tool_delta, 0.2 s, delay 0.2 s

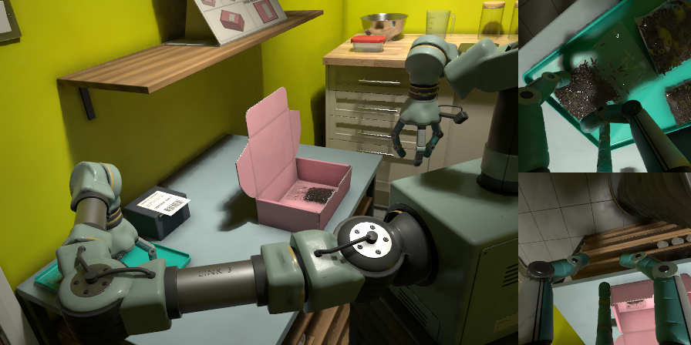R 346 470 898, -1 100 0, -95 -1 -31, 47, tips 0 -32 146, 27 16 146, -27 16 146. L -334 591 656, 0 100 0, -87 0 49, 73, tips 0 -21 110, 49 -28 147, -48 -28 147. Base. Camera 1413, -4 48 88, 100 8 0

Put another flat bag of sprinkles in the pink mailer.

R500500500500500500499t500499500i500500500m500500500 L509498499500500500497t500500501i495501500m500500501 B500500500
